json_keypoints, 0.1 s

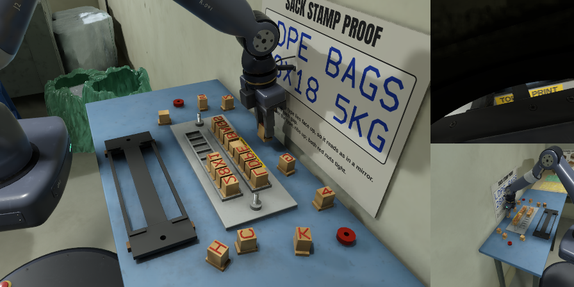R 614 53 44, 17 4 -98, 23 -97 0, 25. Camera 387 -552 460, 15 80 -59, 98 -18 -1
{"arm": {"points": [593.7, 47.5, 161.8, 609.3, 74.6, 43.7, 619.6, 30.8, 43.6]}}

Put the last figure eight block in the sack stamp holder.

{"arm": {"points": [593.7, 46.7, 188.1, 609.0, 67.8, 69.8, 617.7, 35.1, 69.9]}}
